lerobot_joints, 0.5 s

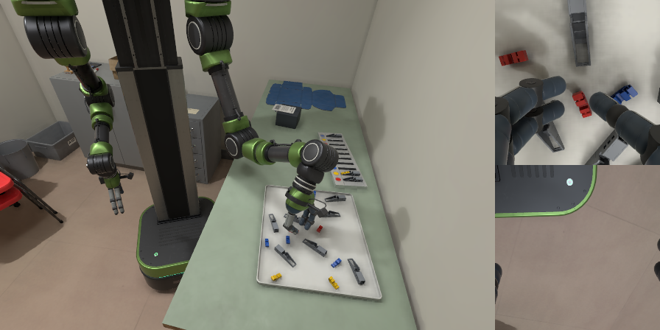R joints -4 -46 121 0 -105 -2, 117 -215 652, 15 3 -99, 98 9 15, 126, tips 0 -75 146, 12 74 147, -12 74 147. L joints 25 23 95 37 -109 99, 577 400 865, 8 14 -99, 37 -92 -10, 20, tips 0 19 145, 12 -18 147, -12 -18 147. Torso joints 557. Base. Camera 1002 104 1476, -76 22 -62, 25 97 3
{"right_j1.pos": -3.7, "right_j2.pos": -46.5, "right_j3.pos": 120.6, "right_j4.pos": 0.2, "right_j5.pos": -105.5, "right_j6.pos": -1.9, "right_grip.pos": 100, "right_thumb_x.pos": 0.0, "right_thumb_y.pos": -75.0, "right_thumb_z.pos": 145.5, "right_index_x.pos": 11.5, "right_index_y.pos": 73.8, "right_index_z.pos": 146.7, "right_middle_x.pos": -11.5, "right_middle_y.pos": 73.8, "right_middle_z.pos": 146.7, "left_j1.pos": 25.2, "left_j2.pos": 22.7, "left_j3.pos": 94.9, "left_j4.pos": 37.0, "left_j5.pos": -109.1, "left_j6.pos": 98.7, "left_grip.pos": 16, "left_thumb_x.pos": 0.0, "left_thumb_y.pos": 18.8, "left_thumb_z.pos": 145.0, "left_index_x.pos": 11.5, "left_index_y.pos": -18.1, "left_index_z.pos": 147.2, "left_middle_x.pos": -11.5, "left_middle_y.pos": -18.1, "left_middle_z.pos": 147.1, "t1.pos": 557.1, "forward.pos": 0.0, "left.pos": 0.0, "turn_left.pos": 0.0}

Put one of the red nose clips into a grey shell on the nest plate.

{"right_j1.pos": -3.7, "right_j2.pos": -46.5, "right_j3.pos": 120.6, "right_j4.pos": 0.2, "right_j5.pos": -105.5, "right_j6.pos": -1.9, "right_grip.pos": 100, "right_thumb_x.pos": 0.0, "right_thumb_y.pos": -74.8, "right_thumb_z.pos": 145.6, "right_index_x.pos": 11.5, "right_index_y.pos": 73.6, "right_index_z.pos": 146.8, "right_middle_x.pos": -11.5, "right_middle_y.pos": 73.6, "right_middle_z.pos": 146.8, "left_j1.pos": 25.3, "left_j2.pos": 21.5, "left_j3.pos": 93.0, "left_j4.pos": 36.4, "left_j5.pos": -106.6, "left_j6.pos": 96.7, "left_grip.pos": 7, "left_thumb_x.pos": 0.0, "left_thumb_y.pos": 14.6, "left_thumb_z.pos": 144.5, "left_index_x.pos": 11.5, "left_index_y.pos": -12.7, "left_index_z.pos": 146.0, "left_middle_x.pos": -11.5, "left_middle_y.pos": -13.1, "left_middle_z.pos": 145.9, "t1.pos": 557.1, "forward.pos": 0.0, "left.pos": 0.0, "turn_left.pos": 0.0}
